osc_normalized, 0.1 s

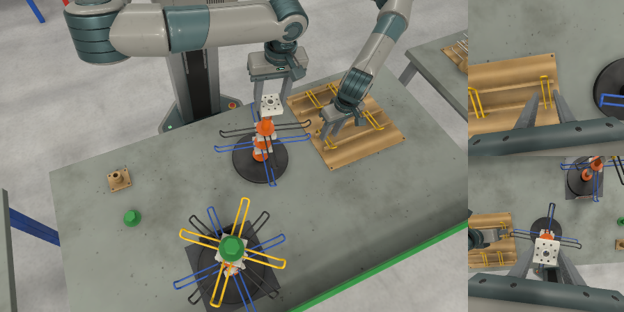R 552 31 304, 0 0 -100, -22 -97 0, 57. L 592 276 52, 0 0 -100, 0 -100 0, 38. Base. Camera 975 -267 944, -43 20 -88, 40 92 1

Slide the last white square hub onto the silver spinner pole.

[0.005, -0.002, -0.040, 0.000, 0.000, 0.000, 0.26, 0.000, 0.000, 0.000, 0.000, 0.000, 0.000, 0.41, 0.000, 0.000, 0.000]
